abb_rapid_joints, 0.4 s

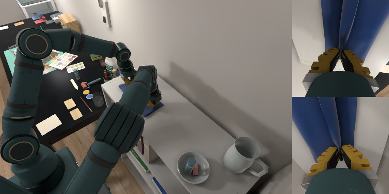R joints -23 49 10 79 -36 59 -40, 604 78 32, 17 -1 -99, 98 -2 17, 2. L joints 5 29 1 93 -25 49 -83, 604 273 32, 17 -1 -99, -98 3 -17, 2. Torso joints 149. Camera 250 -358 689, 39 55 -74, 80 -60 -2
T_ROB_R: MoveAbsJ [-23.3,49.2,10.0,79.3,-35.9,59.0,-39.5], vmax, fine, tool0;
T_ROB_R: g_MoveTo 2.2;
T_ROB_L: MoveAbsJ [5.5,28.8,0.7,93.2,-25.3,48.8,-82.8], vmax, fine, tool0;
T_ROB_L: g_MoveTo 1.6;
Set_torso [148.6];

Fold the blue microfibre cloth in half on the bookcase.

T_ROB_R: MoveAbsJ [-23.2,49.4,10.0,79.0,-35.9,59.1,-39.7], vmax, fine, tool0;
T_ROB_R: g_MoveTo 41.5;
T_ROB_L: MoveAbsJ [5.4,29.0,0.7,92.9,-25.3,48.9,-82.8], vmax, fine, tool0;
T_ROB_L: g_MoveTo 41.6;
